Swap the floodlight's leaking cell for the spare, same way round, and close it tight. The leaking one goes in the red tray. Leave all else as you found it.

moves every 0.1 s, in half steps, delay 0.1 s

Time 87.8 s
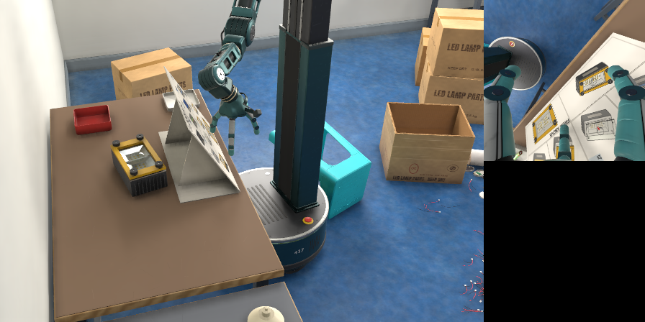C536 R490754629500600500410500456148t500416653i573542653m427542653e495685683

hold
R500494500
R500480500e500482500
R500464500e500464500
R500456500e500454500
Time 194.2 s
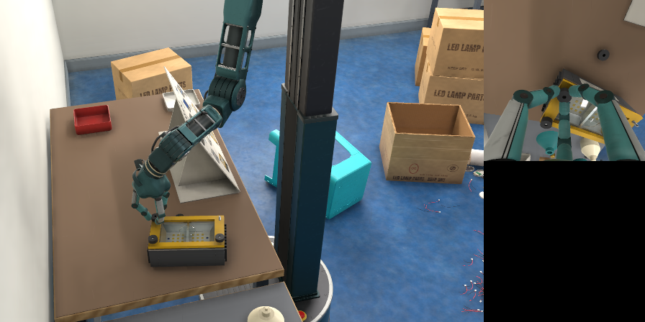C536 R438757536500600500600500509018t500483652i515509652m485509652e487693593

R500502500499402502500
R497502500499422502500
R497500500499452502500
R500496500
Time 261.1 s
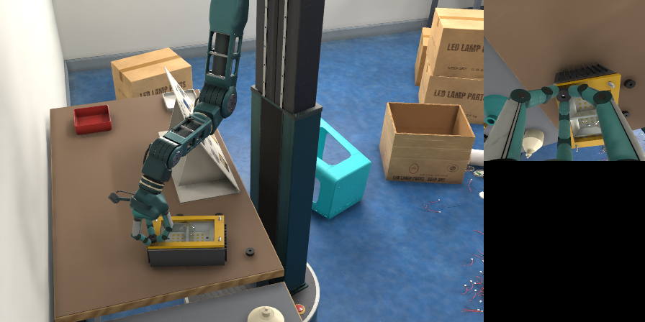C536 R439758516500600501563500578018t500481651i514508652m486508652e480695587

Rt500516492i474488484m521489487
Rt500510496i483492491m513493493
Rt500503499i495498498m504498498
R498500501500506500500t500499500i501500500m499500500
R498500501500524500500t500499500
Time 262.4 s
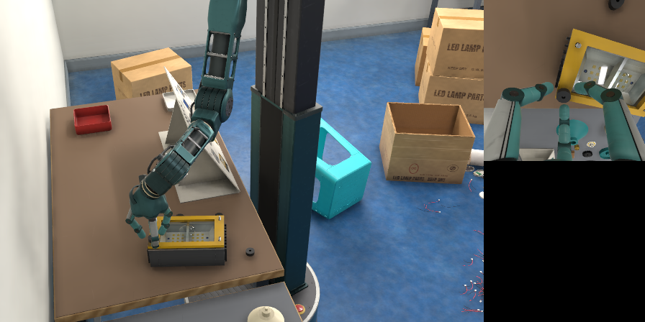C536 R439757516500600499594500467041t500471652i524514653m475515653e478691574

R499498498502616499500
R500498500500614500500
R500498500500614500500
R500500500501616497500
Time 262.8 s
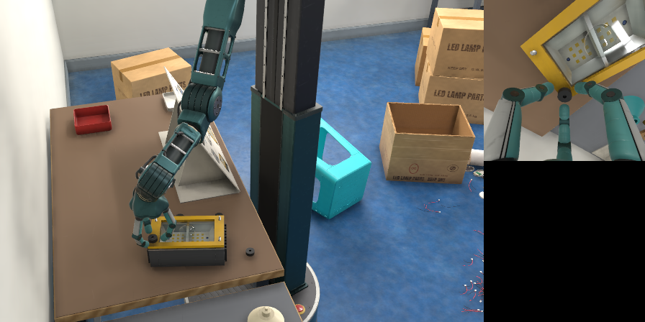C536 R439757516499600499539500408040t500471652i524514653m475514653e471682560

R500498500501616497500
R498498501499616498500
R498500501499616498500
R500500500499616498500
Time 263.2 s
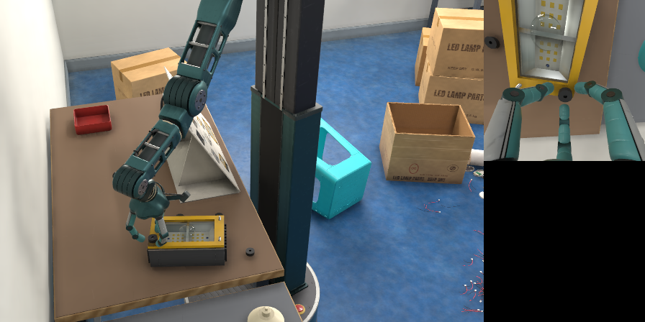C536 R439757516499600500458500409040t500471652i524514653m475514653e462673553

R500500500499614498500
R500500500500616500500
R500500500498616501500
R500500500497616499500
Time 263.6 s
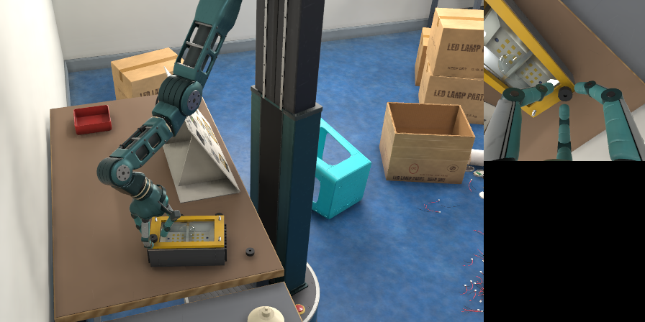C536 R439757516499600501404500470040t500471652i524514653m475514653e458676559

R499500503497614499500
R499500503498616501500
R501502502498616501500
R500502500500616500500
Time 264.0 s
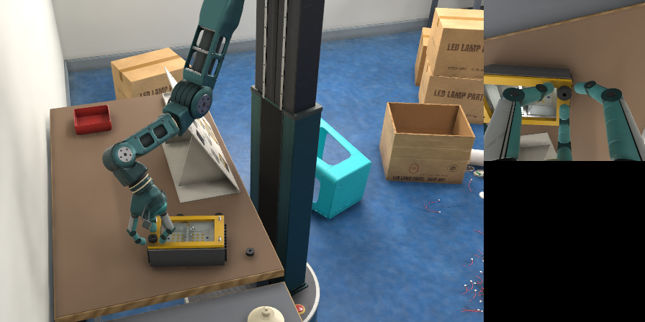C536 R439757516500600501414499551040t500471652i524514653m475514653e464687573

R500500500500614500500
R500500500498614501500
R501502502499612503500
R502504499499596503500
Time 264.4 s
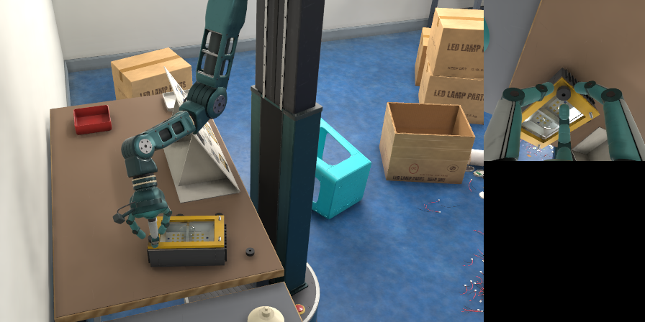C536 R439757516501600501479499598040t500471652i524514653m475514653e473693584

R501504497498574504500
R499504498498544501500
hold
hold
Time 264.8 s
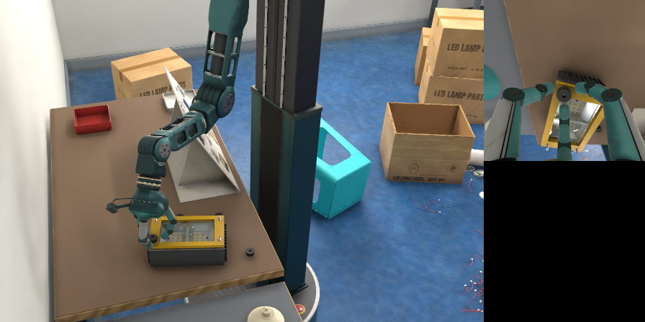C536 R439757516501600500524500597040t500471652i524514653m475514653e479695588

hold
R498500501501500502500t500502501i497498500m503498500
Rt500504501i495497500m505497500
Rt500505500i495497500
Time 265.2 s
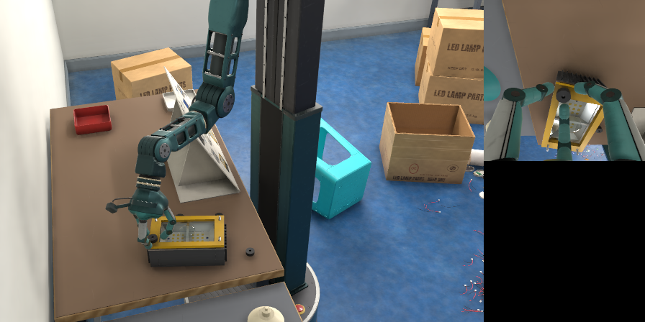C536 R438758516500600500525500597037t500473653i523513653m477513653e479695588

R500500500500496500500t500506500i495497500m505497500
R500500500500480500500t500506500i495497500m505497500
R498500501500458500500t500506500i495497500m505497500
R498500501500428500500t500506500i494497500m505497500
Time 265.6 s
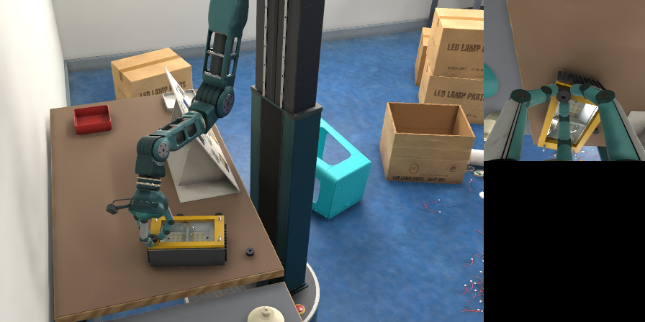C536 R438758516500600500515500599023t500480653i517510653m483510653e478695588

R499500503502400499500t500501499i494497499m501500499
R499500503502386499500t500507497i493496497m507496497
R500500500502384499500t500515493i485491491m516491491
R500500500502384499500t500522489i478487484m523486485
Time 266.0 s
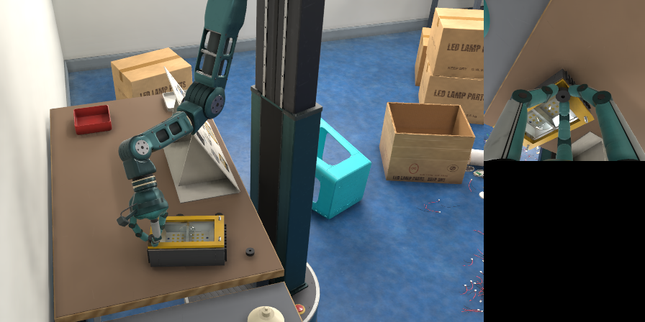C536 R438757516499600500447499585020t500480653i514508654m484509653e472693583

R501498502501384497500t500522488i476486483m524486484
R501498502501384497500
R499498503502384499500t500521489m523486485
R499498503502384499500
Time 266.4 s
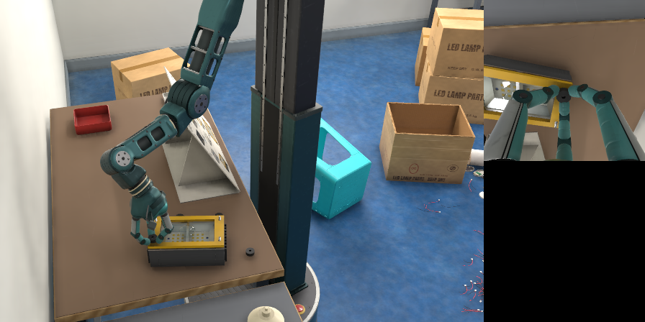C536 R438758515499600500402499518018t500482653i514508653m485509652e462685571

R499498503502384499500
R499498503503386501500
R499498503503386501500
R499498503503384501500
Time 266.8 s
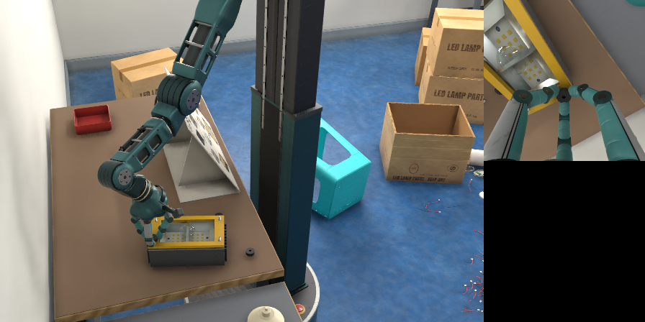C536 R438758515499600500421499439018t500482653i514508653m485509652e458675557

R499498503501384502500
R498498504501384502500
R498498504501384502500
R498498504501384502500
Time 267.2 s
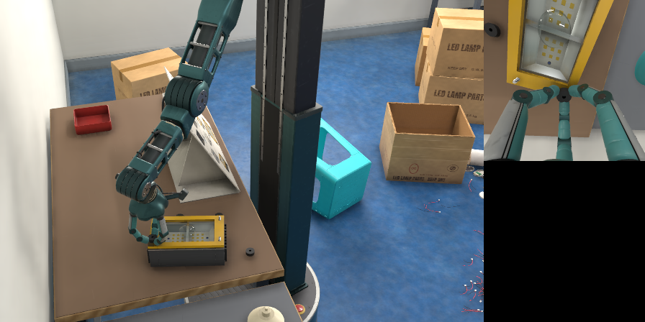C536 R439757515500600500492500400018t500482652i515508653m485509652e463673552

R498498504501384502500
R498500504501384502500
R498500504498384501500
R498500501498384501500
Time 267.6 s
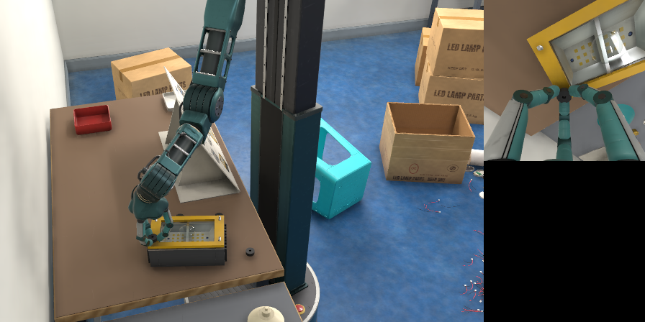C536 R439757515500600501568500427018t500482652i514508653m485509652e472683560

R498500501498382501500
R498500501498382501500
R498500501498384501500
R498498501498386501500
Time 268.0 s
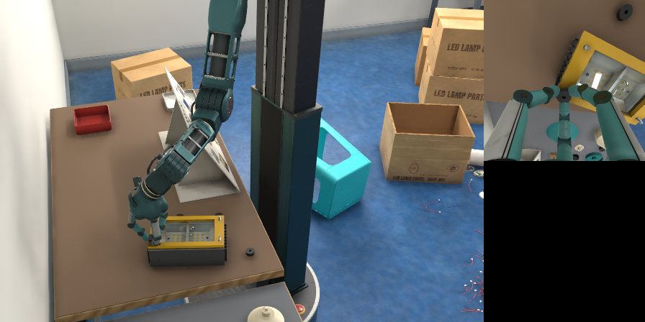C536 R439757516500600502600500502018t500482652i514508653m485509652e479691575

R498498501496390500500
R498500501496404500500
R498500501496422500500
R498498501497452499500
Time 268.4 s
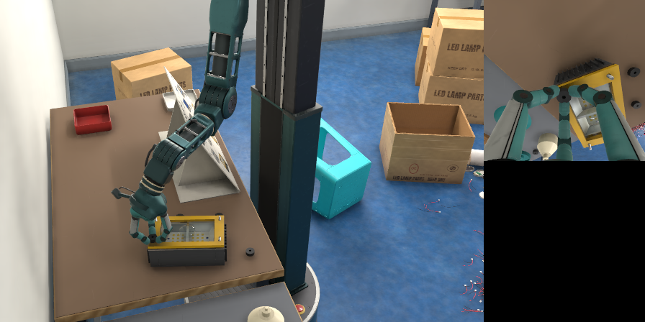C536 R438757516499600502573499569018t500482652i514508653m485509652e481695586

R498494501
R498492501
R500490500
R500492500
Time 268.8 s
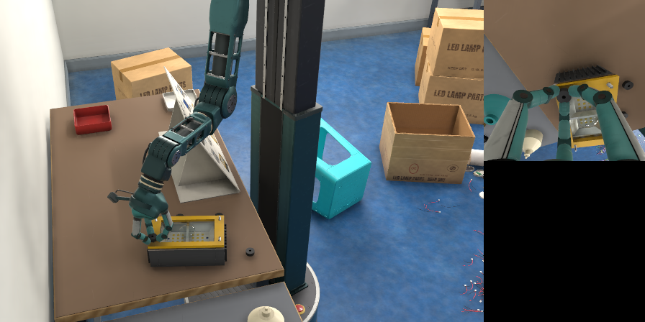C536 R438757516499600501562499579018t500482652i514508653m485509652e480695587

hold
hold
R500478500
R496460500497504499500
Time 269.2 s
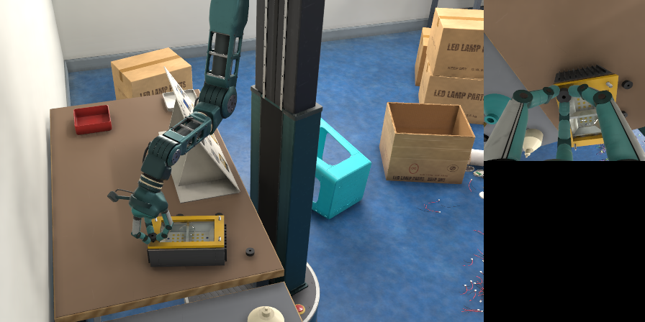C536 R438756516499600501562499579018t500482652i514508653m485509652e480695587

R477456500497518499500
R452470497497534499500
R433510495500548500500
R423554494500554500500
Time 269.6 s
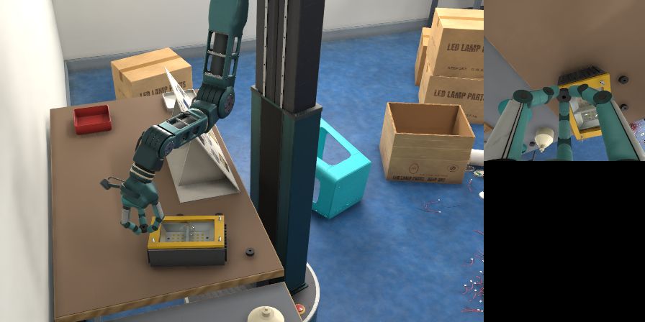C536 R432749516500600500574500567018t500482652i514508653m485509652e479695586

R430584494500548500500
R442596496498540501500
R462592499499528503500i475485483
R477580500499518503500
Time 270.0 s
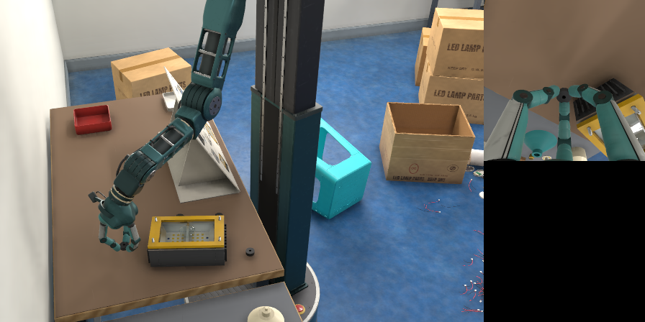C536 R418767515501600501592499540018t500482652i514508653m485509652e470690576

R490558499
R497538499
R502518499498500501500
R502506499
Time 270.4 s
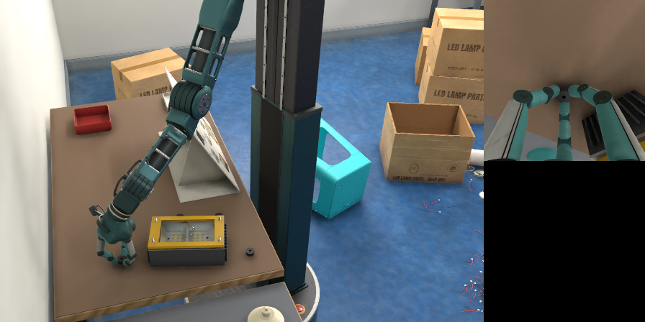C536 R416778515500600501594500535018t500482652i514508653m485509652e464684567

hold
hold
hold
hold
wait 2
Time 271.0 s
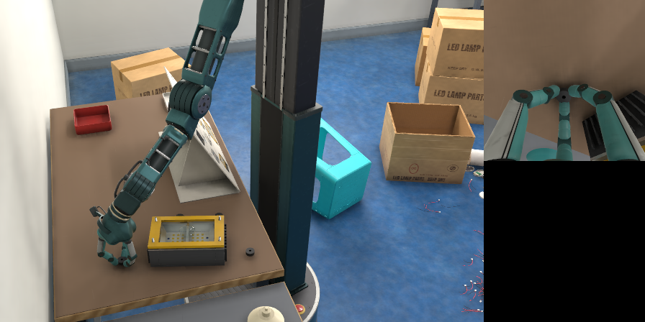C536 R416778515500600500594500535018t500482652i514508653m485509652e464683566

R500500500
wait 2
Rt500511495i485491492m514492493
Rt500501500i498499500m501499500
Rt500499500i501500500m499500500
Rt500499500i501501500m499501500
Rt500499499i501501499m499501499
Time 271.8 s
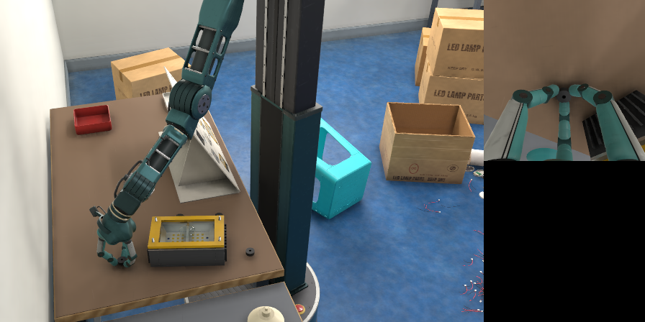C536 R416778515499600500594500535022t500480653i516509653m483510653e463683566

Rt500498499i502501499m498501499
Rt500492499i508505499m493504499
Rt500492500i508505500m493504500
Rt500495500
hold
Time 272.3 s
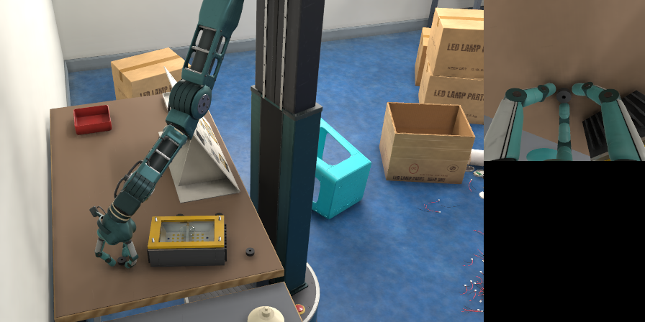C536 R416778515500600500594500535036t500473652i522513652m478513652e463683566

R499490498
R500470500
R508446502500502500500
R523426508500504500500
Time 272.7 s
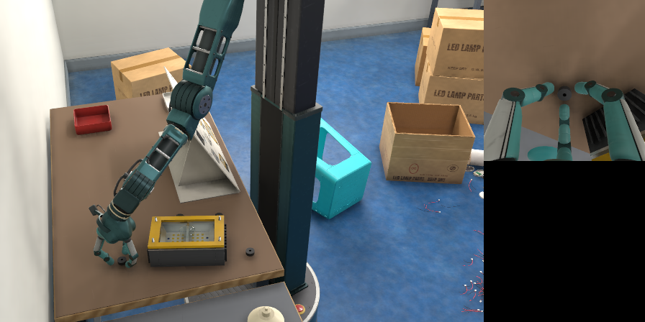C536 R416775515499600500594500535040t500472652i525514653m475514652e465685568

R538414510500508500500
R558410517500512500500
R579416521502516499500
R601442527502520499500
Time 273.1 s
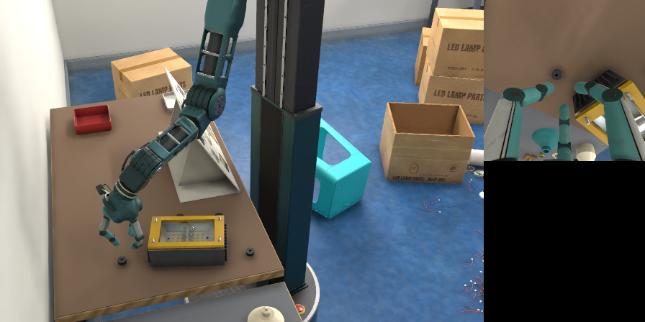C536 R423758517499600499596501530040t500472652i525514653m475514652e474692579

R616474530502524499500
R620498532502526499500
R612506530501524497500
R588508525501520497500
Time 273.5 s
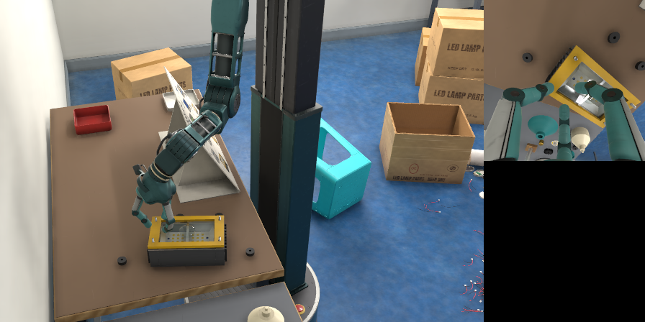C536 R446750523499600500599501514040t500472652i525514653m475514652e484696588

R560506516502514499500
R530504508
hold
hold
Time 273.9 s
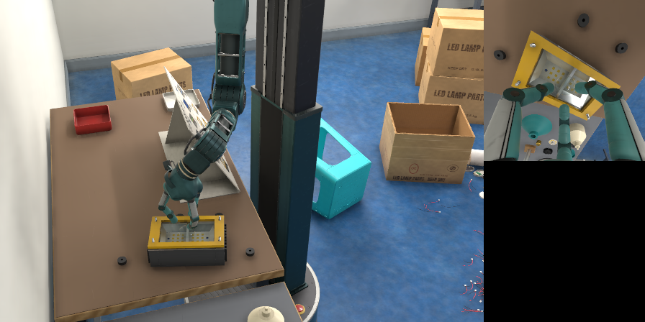C536 R460751527499600500600501504040t500472652i525514653m475514652e488697592

hold
Rt500499501
Rt500490503i508505502m492505503
Rt500473505i524514505m476514505
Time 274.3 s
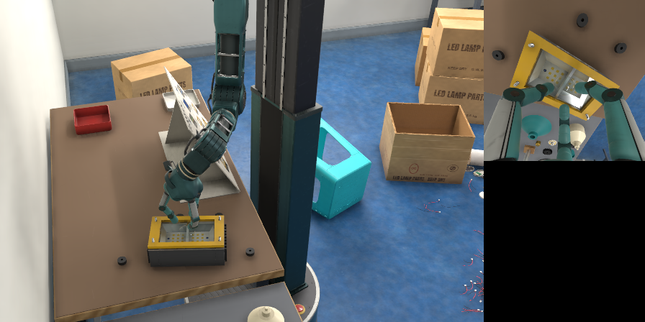C536 R460752527499600500600501504040t500471652i525514653m475514652e488697592

Rt500456502i539522502m461522502
Rt500458497i538522497m462522497
Rt500473495i525515495m475515495
Rt500487496
